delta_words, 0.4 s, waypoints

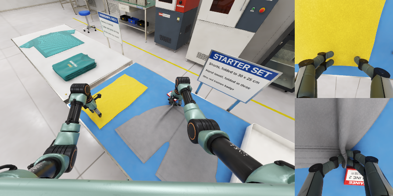R 204 697 495, -3 100 4, -76 -4 65, 1, tips 0 -8 142, 12 11 145, -12 10 145. L -348 662 393, 0 100 0, 78 0 -63, 50, tips 0 34 146, 12 -33 147, -12 -33 147. Base. Head 1 51. Camera 714, 0 78 62, 100 0 0

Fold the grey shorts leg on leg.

R right 2 up 7 near 3 tipaway 5 tipleft 2 close 1t500514493i500488495m500487495 L right 0 open 1t500500500i500500500m500500500 B500500500
